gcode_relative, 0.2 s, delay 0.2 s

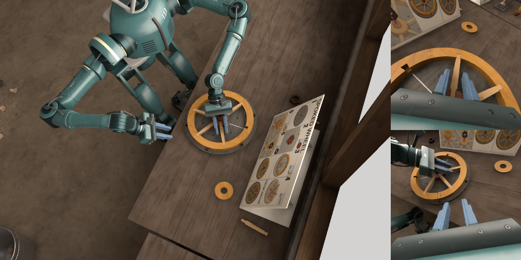R 447 -289 934, 44 54 -71, 77 -64 0, 28. L 570 -119 836, 58 -50 -64, -66 -75 0, 28. Base. Camera 1000 -524 2081, -37 24 -90, 73 67 -12

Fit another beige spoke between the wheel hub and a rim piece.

T2 G91 G1 X-0.2 Y-0.1 Z14.9
